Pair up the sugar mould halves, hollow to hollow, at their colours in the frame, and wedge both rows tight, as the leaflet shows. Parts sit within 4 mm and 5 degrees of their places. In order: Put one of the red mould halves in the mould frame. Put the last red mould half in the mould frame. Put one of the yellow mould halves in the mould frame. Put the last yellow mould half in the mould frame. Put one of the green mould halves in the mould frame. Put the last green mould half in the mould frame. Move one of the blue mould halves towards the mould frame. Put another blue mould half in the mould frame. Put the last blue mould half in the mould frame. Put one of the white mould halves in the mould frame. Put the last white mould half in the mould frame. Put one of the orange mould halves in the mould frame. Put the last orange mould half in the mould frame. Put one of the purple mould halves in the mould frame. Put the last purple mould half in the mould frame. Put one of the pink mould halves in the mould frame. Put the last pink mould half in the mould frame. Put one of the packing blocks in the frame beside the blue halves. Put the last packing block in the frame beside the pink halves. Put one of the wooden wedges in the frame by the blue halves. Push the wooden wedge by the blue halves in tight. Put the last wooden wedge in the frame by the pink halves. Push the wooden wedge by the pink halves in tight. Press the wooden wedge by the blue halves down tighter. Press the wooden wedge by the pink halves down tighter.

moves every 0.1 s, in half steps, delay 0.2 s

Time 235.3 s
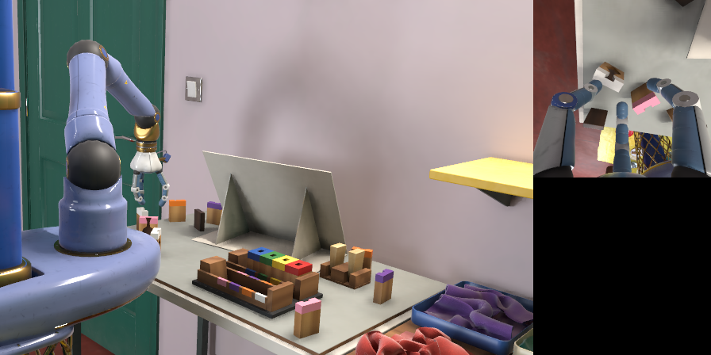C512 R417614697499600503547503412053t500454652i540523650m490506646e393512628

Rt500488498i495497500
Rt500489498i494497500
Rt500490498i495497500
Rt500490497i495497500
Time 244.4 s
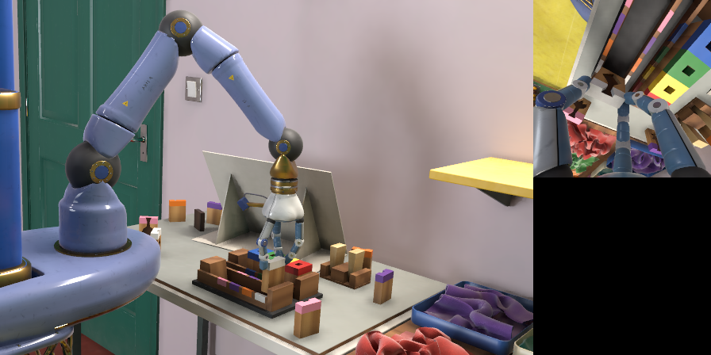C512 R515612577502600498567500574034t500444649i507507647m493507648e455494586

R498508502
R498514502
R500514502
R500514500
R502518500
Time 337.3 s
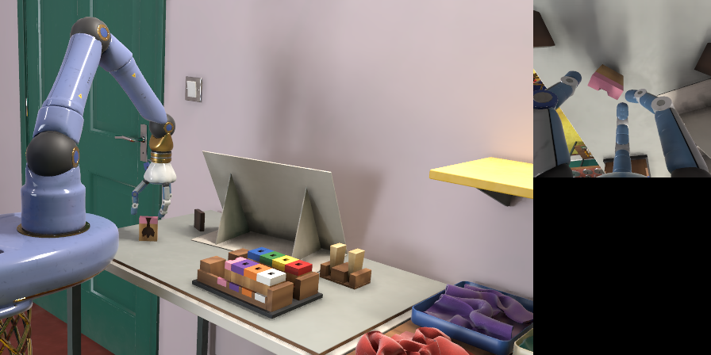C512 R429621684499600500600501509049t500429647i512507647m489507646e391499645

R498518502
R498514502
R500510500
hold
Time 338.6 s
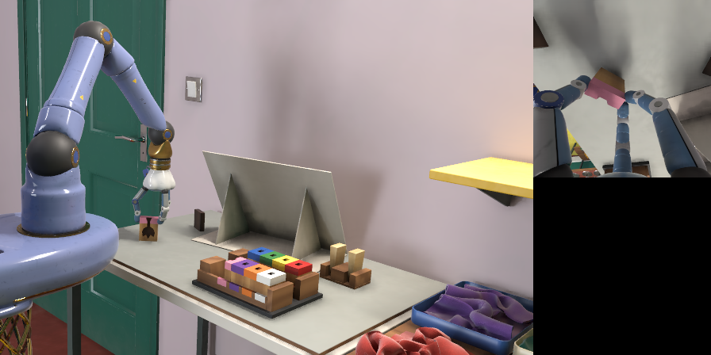C512 R429624684499600500600501509037t500444648i509508648m491507648e392500646

Rt500514499i496490496m502491498
Rm504490496
hold
hold
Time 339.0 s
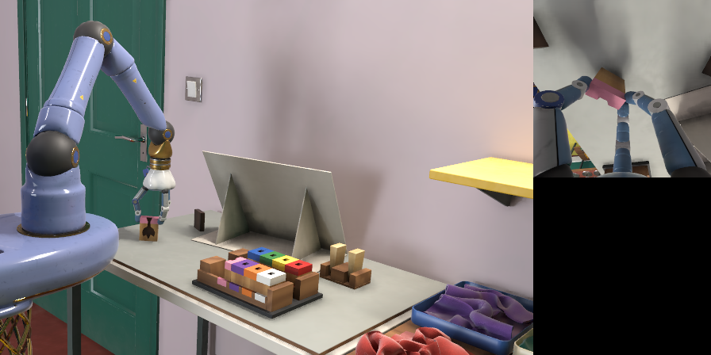C512 R429624684499600500600501509036t500444648i508507648m491507648e392500646

hold
R498492500
R498478500
R500464500
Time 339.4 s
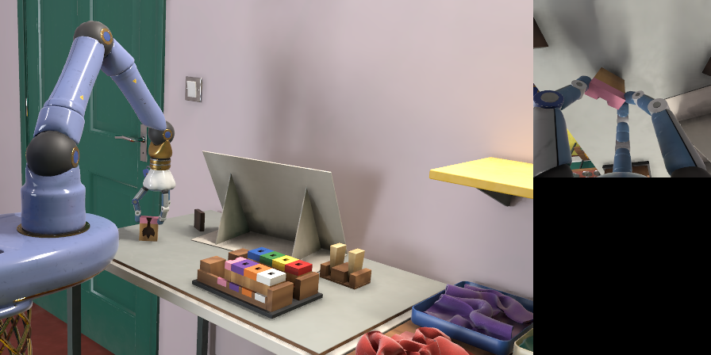C512 R429623684499600500600501509036t500444648i508507648m491506648e391500646

R500454500
R500440498
R503428490500498500500
R520434469498492500500
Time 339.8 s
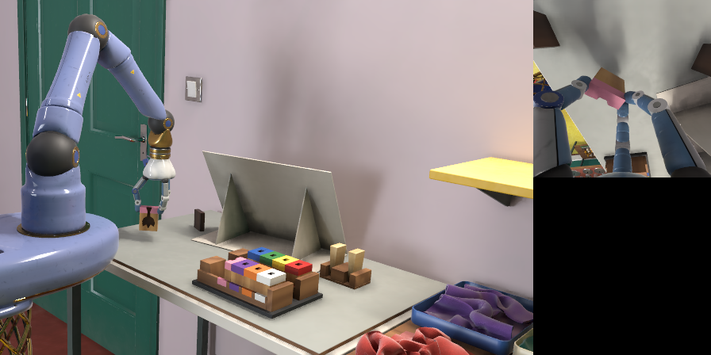C512 R429611684499600500600501509036t500444648i508507648m491506648e389495640

R539450446498486502500
R554472427500482502500
R561490417500478500500
R561502413498478498500
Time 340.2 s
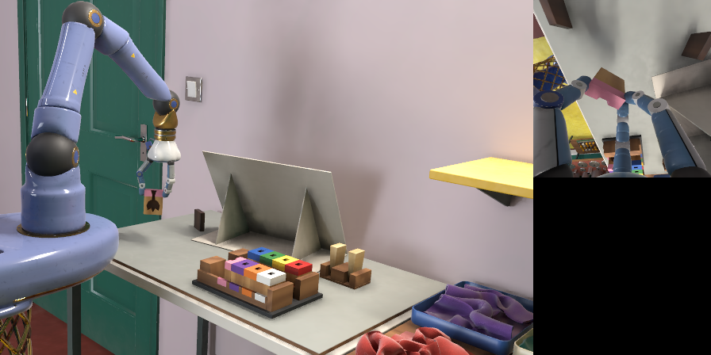C512 R436601674498600501598502518036t500444648i508507648m491506648e391489628

R559508413498478500500
R559506413498478500500
R561504415498478498500
R561502419498478498500
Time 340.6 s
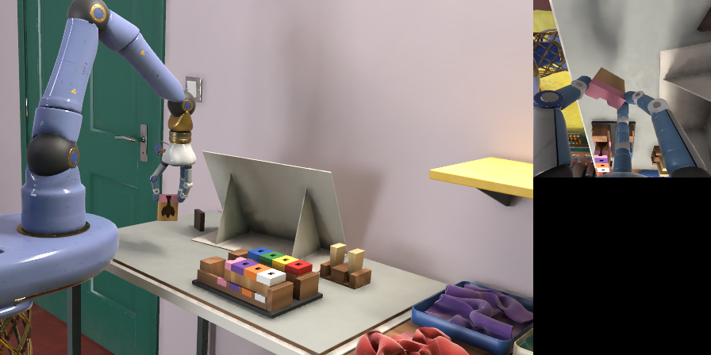C512 R451601653499600500593501536036t500444648i508507648m491506648e397487621

R558502421500478500500
R556500421500478500500e525502491
R557500419498478498500
R557502419498478498500
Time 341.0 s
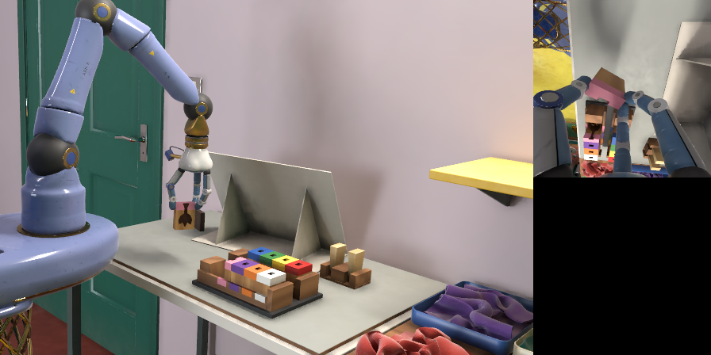C512 R462600638499600500587501550036t500444648i508507648m491506648e403486617

R561502417498478500500
R563502415498478500500
R561502415498478498500
R557508419500478498500
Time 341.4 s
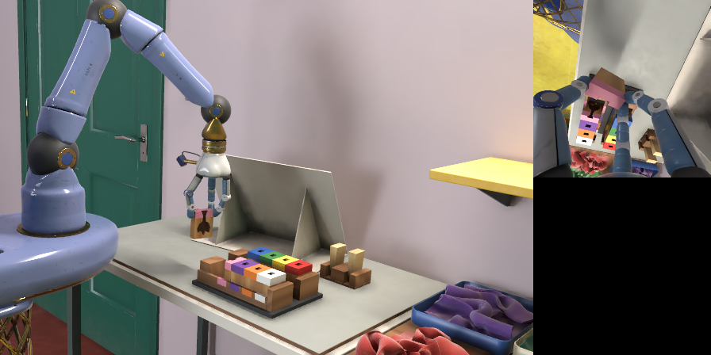C512 R477600618499600500576501565036t500444648i508507648m491506648e411488615

R550516427500480498500
R539530446498484498500
R526544465498490500500
R515546483
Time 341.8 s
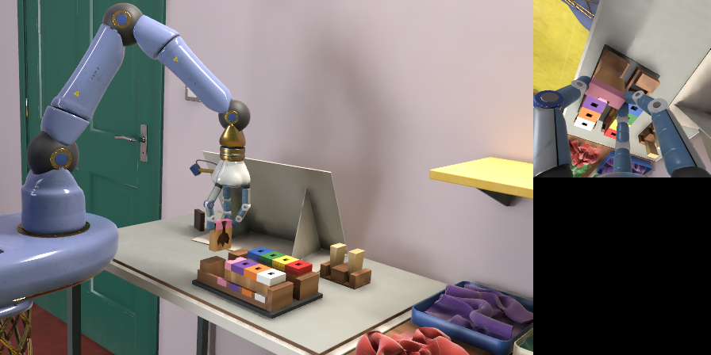C512 R486604605499600500567501575036t500444648i508507648m491506648e421492613

R506540494500498498500
R502524500
hold
hold
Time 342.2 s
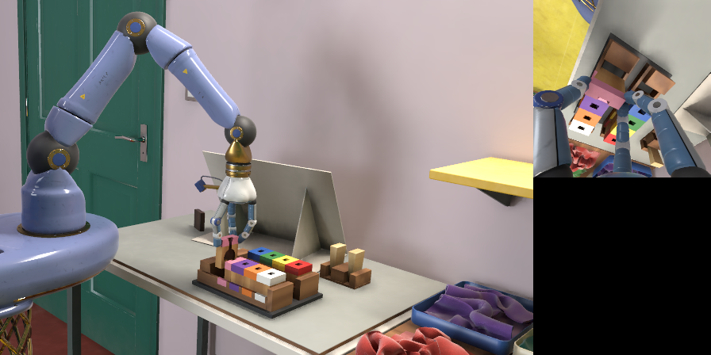C512 R488610603500600499565501576036t500444648i508507648m491506648e427495613

hold
R500506496
R504512492
R505514490
R505514490502500500500
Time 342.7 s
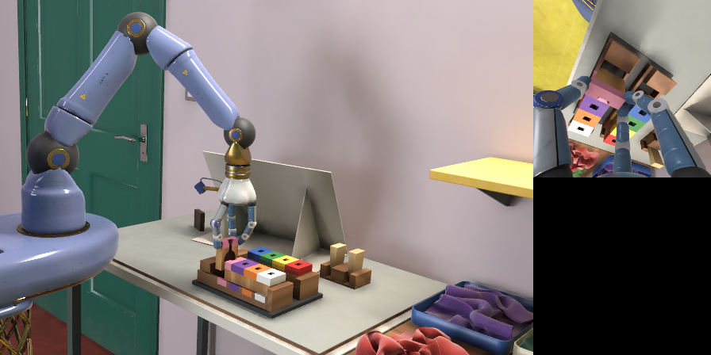C512 R489612602500600499566500576036t500444648i508507648m491506648e428495613

R502516494
R500514498
R500510500
hold
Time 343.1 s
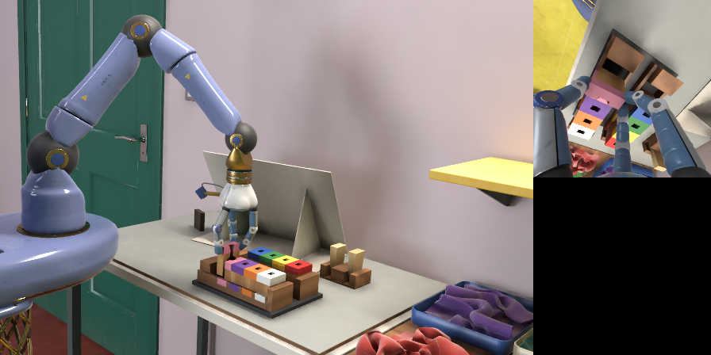C512 R489614601500600500566500576036t500444648i508507648m491506648e430497613

hold
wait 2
R502504500498502500500
hold
R500506500
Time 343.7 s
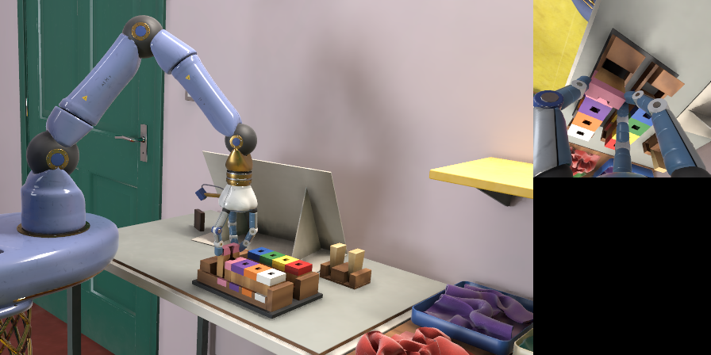C512 R489614601500600500566500575036t500444648i508507648m491506648e430497613

R500510500
R500512500
R500510500
hold
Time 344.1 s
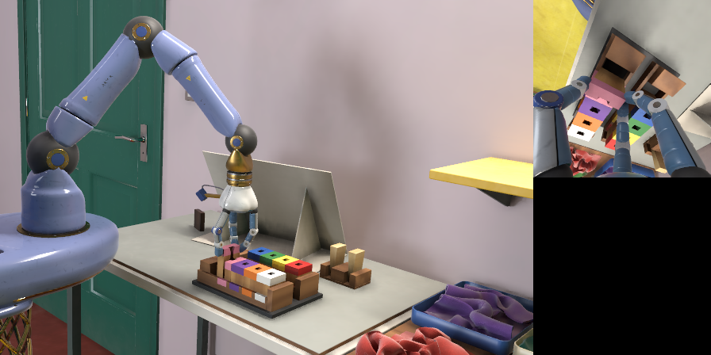C512 R489615601500600499566500575036t500444648i508507648m491506648e430497613

hold
hold
R500510502
R502516502502498502500
R502520500
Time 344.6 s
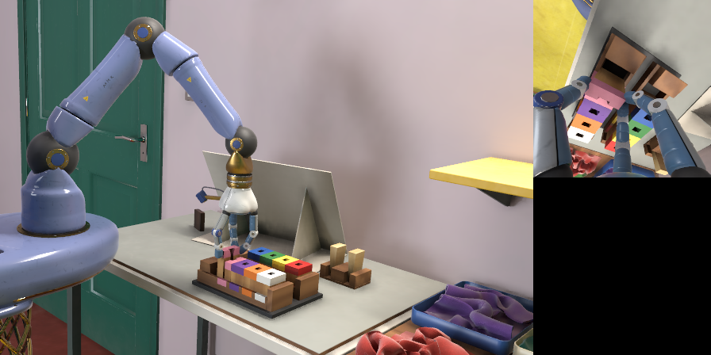C512 R489616601500600500566500575036t500444648i508507648m491506648e431498613

R502520498500500500500
R502518498
R504516496
R504512496
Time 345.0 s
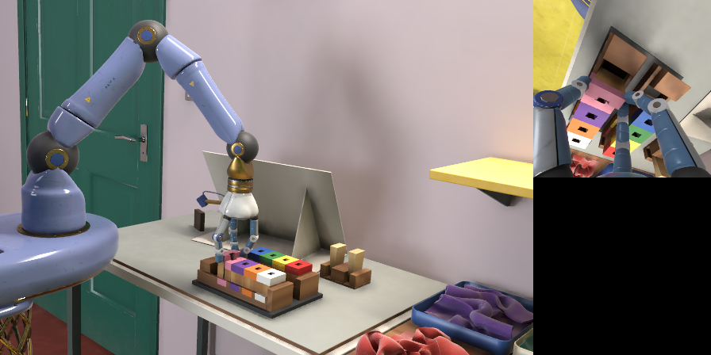C512 R490619601499600500566500575036t500444648i508507648m491506648e434500613

R504508496
R502508498
R500508498
hold
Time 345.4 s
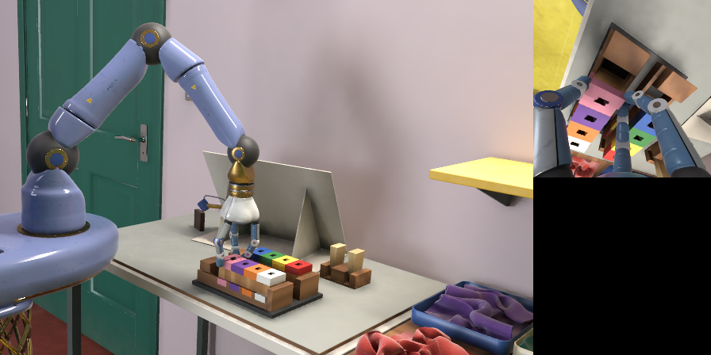C512 R491621600499600500566500575036t500444648i508507648m492506648e435501613

hold
Rt500491499i502501500m498501500
Rt500489498i503502500m497502500
Rt500489498i503502500
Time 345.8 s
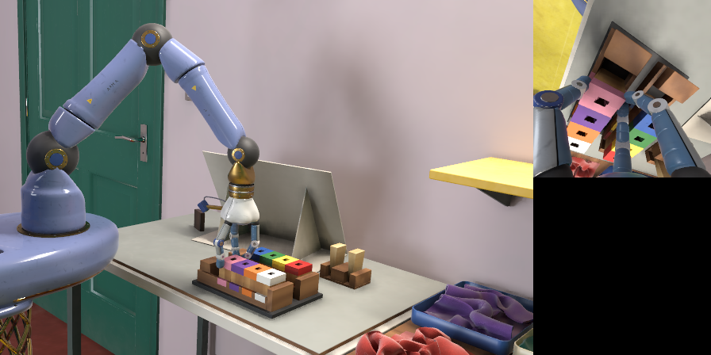C512 R490621600499600500566500575039t500440648i509507648m491506648e435501613

R500504500t500492498
Rt500497500i501500500m499500500
Rt500499501i500499499m500499499
R500504500t500500501i500499499m500499499
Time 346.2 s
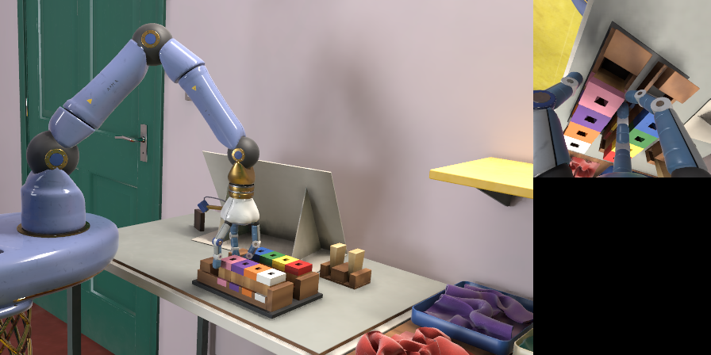C512 R490621600499600500566500575048t500430647i511507647m489507647e435501613

Rt500499500i501499499
Rt500499500
Rm499500500
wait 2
R502498502
R504490504
R502480504
R498474502
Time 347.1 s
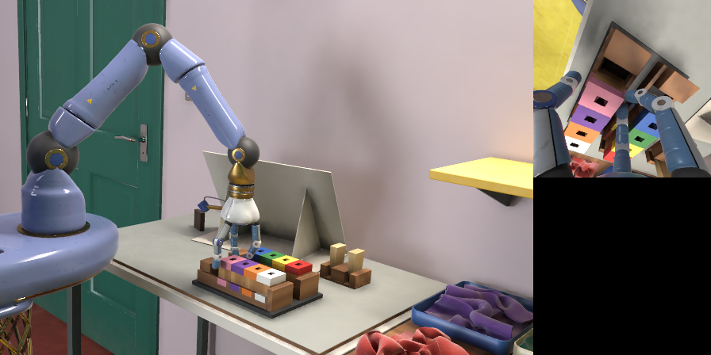C512 R491620601500600500566500575050t500429646i512507647m488507647e434500613

R498462504e476484505
R493456510500498500500
R476468531500490500500
R457484554500484500500
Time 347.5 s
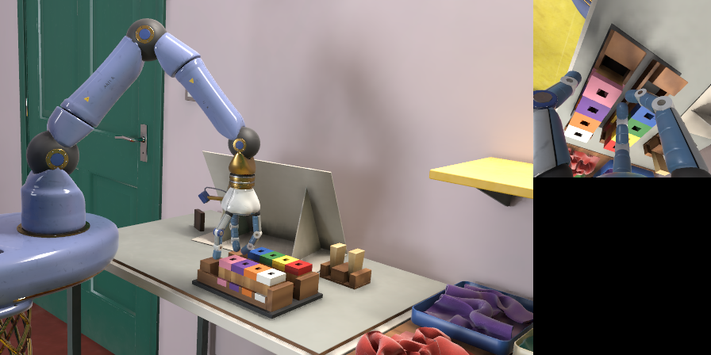C512 R491613602500600500566500575050t500429647i512507647m488507647e429497614

R446494571500480500500
R444498579500476500500
R439502585500476500500
R437502589500476502500
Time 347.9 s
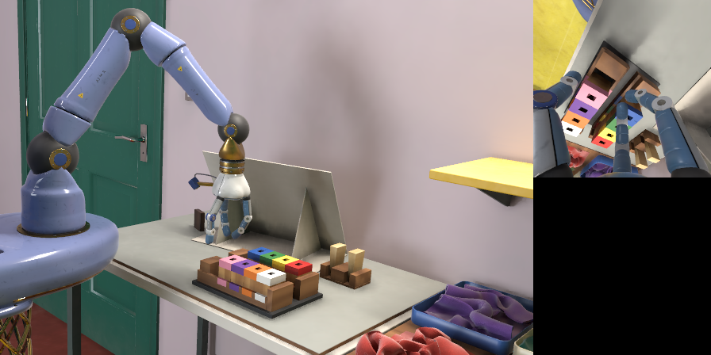C512 R480609616501600500554500584050t500429647i512507647m488507647e419491615

R435502587500476500500
R435504583500476500500
R437502581502476500500
R441500581502476500500
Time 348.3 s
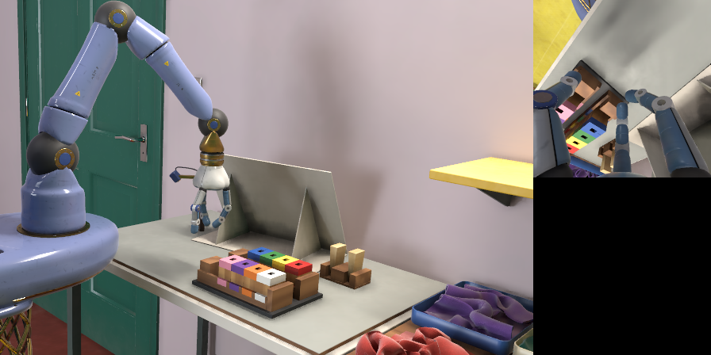C512 R465609634501600500538500593050t500429647i512507647m488507647e410488618

R439498583500474502500
R437498583500474502500
R435500585502476500500e469500522
R435502585502476500500
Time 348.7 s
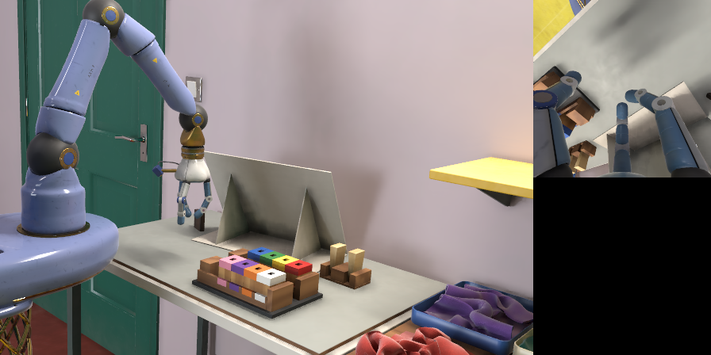C512 R452608652501600500520500598050t500429647i512507647m488507647e403487620

R437506583500476500500
R441508581500476500500
R443508581502476500500
R441506583502476500500
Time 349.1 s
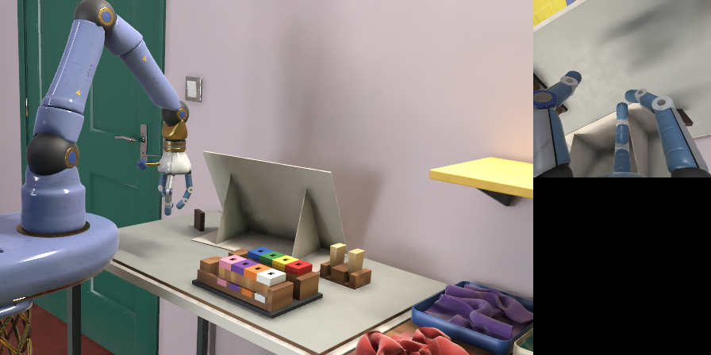C512 R440608668502600500504500600050t500429647i512507647m488507647e398489627

R443506585500474500500
R447506589500474500500
R465506596500474500500
R486508601502476500500
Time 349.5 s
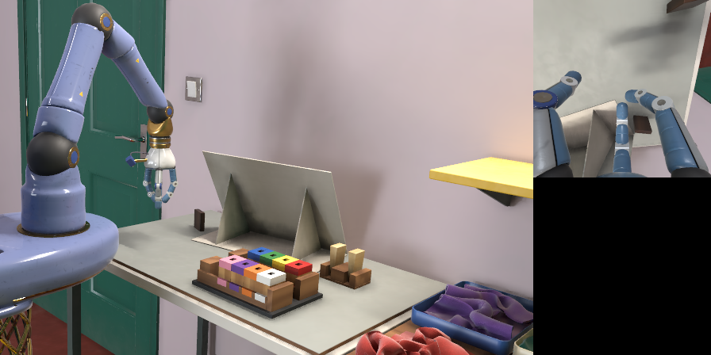C512 R427608686502600499485501599050t500429647i512507647m488507647e394492635

R513514599502476500500
R537518592500478498500
R557520585500482498500
R568522582502484498500
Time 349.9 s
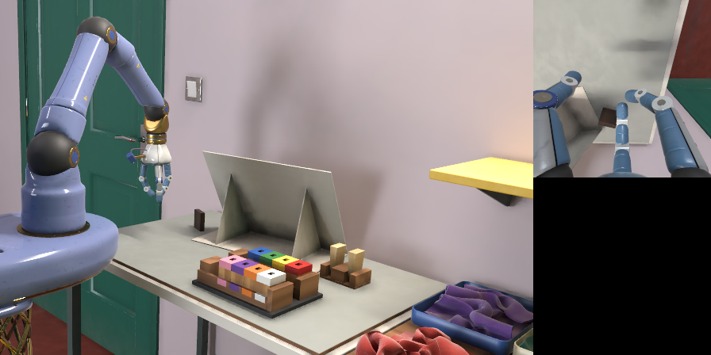C512 R425610707503600499468502595050t500429647i512507647m488507647e397503648

R570522574502486500500
R569524564502486500500
R562528540502490498500
R555532515502494498500
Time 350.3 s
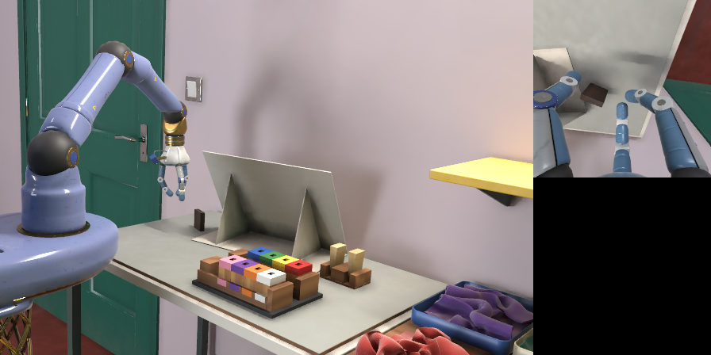C512 R439613724503600498457503590050t500429647i512507647m488507647e407518659

R544528498504498498500
R534524494
R520516493
hold
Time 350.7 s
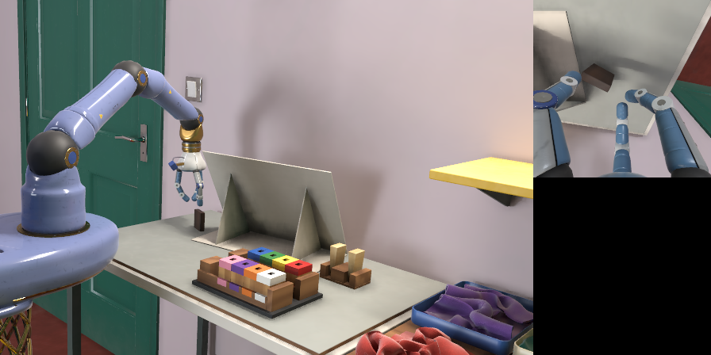C512 R449619727503600500453502588050t500429647i512507647m488507647e412525661

hold
hold
R502510494500498500500e494498502
R503518490
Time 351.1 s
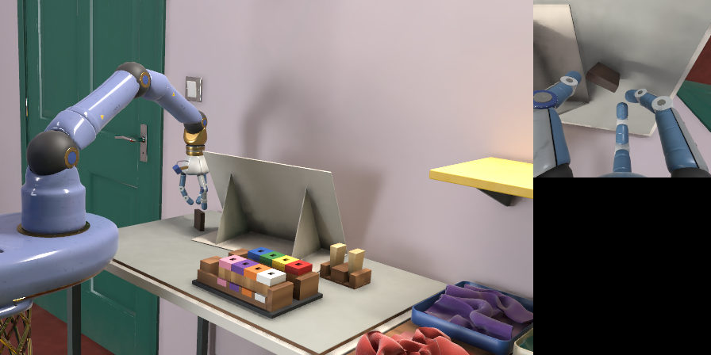C512 R451620727504600500453502588050t500429647i512507647m488507647e413525661

R503522490
R502524492
R502524496
R500522498
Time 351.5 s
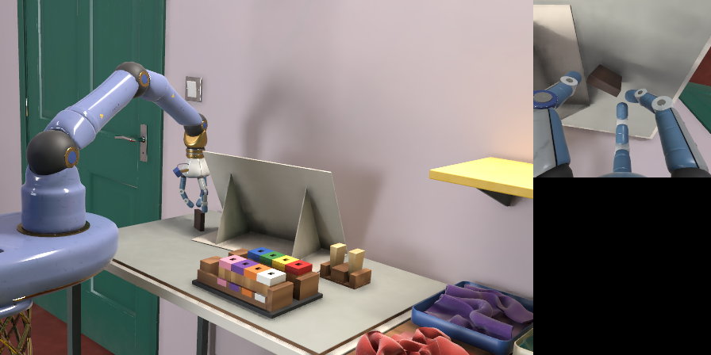C512 R451623725504600500452502588050t500429647i512507647m488507647e413525661

R500516496
R500512496
R500508498
hold
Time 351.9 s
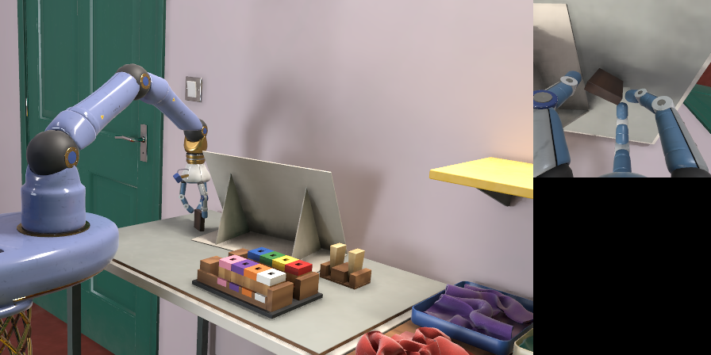C512 R451626724504600500452502588050t500429647i512507647m488507647e413526662

hold
hold
Rt500514502i497498500m503498500
hold
Rt500514501i497498500m504498500
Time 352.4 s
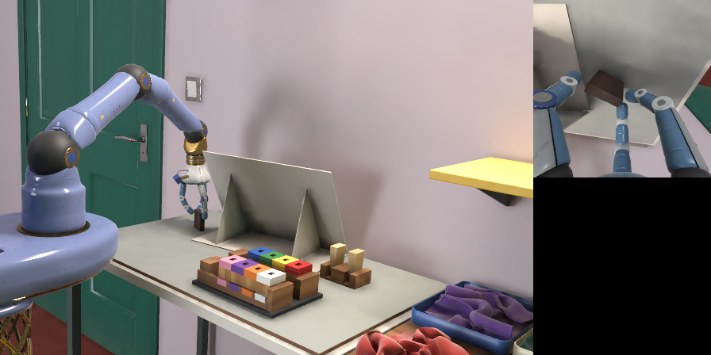C512 R451627724504600500452502588047t500433647i511507647m489507647e413526662

Rt500514500i497498500m504498499
Rt500514500i497498500m504496499
Rt500514500i497497500m504494498
R500506500t500514499i497494499m504492497
